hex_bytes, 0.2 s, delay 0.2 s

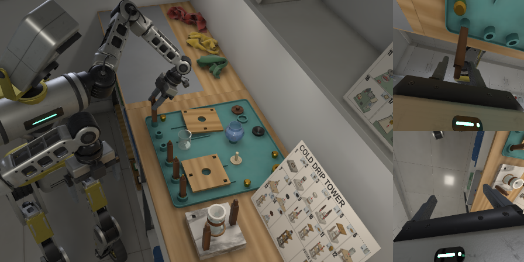R -230 844 658, 0 100 0, 77 0 63, 110. L -138 1074 1276, -59 79 -19, 31 0 -95, 46. Base. Camera 1205, 3 69 72, 100 -4 0

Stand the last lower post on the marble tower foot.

80080080080080080000080780580A80080080094B800800800
